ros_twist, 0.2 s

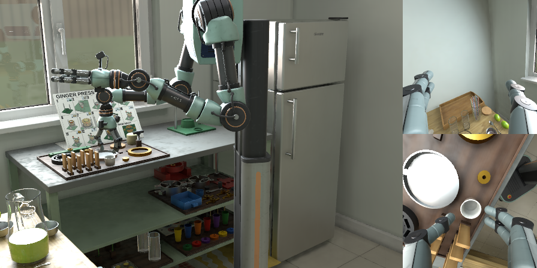R 458 -257 84, -1 0 -100, -83 56 0, 53, tips 0 -36 145, 12 35 147, -12 35 147. L 548 251 467, 100 -2 8, -1 -98 -18, 126, tips 0 75 145, 12 -74 147, -12 -74 147. Base. Camera 316 1679 650, -13 -96 -26, -99 14 -1

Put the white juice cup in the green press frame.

right_twist: {linear: {x: -0.004, y: 0.000, z: -0.044}, angular: {x: 0.03, y: -0.01, z: 0.18}}
right_gripper: {position: 0.054}
right_thumb: {thumb_x: 0.000, thumb_y: 0.000, thumb_z: 0.000}
right_index: {index_x: 0.000, index_y: 0.000, index_z: 0.000}
right_middle: {middle_x: 0.000, middle_y: 0.000, middle_z: 0.000}
left_twist: {linear: {x: 0.000, y: 0.000, z: 0.000}, angular: {x: 0.00, y: 0.00, z: 0.00}}
left_gripper: {position: 0.126}
left_thumb: {thumb_x: 0.000, thumb_y: 0.000, thumb_z: 0.000}
left_index: {index_x: 0.000, index_y: 0.000, index_z: 0.000}
left_middle: {middle_x: 0.000, middle_y: 0.000, middle_z: 0.000}
cmd_vel: {linear: {x: 0.000, y: 0.000}, angular: {z: 0.00}}
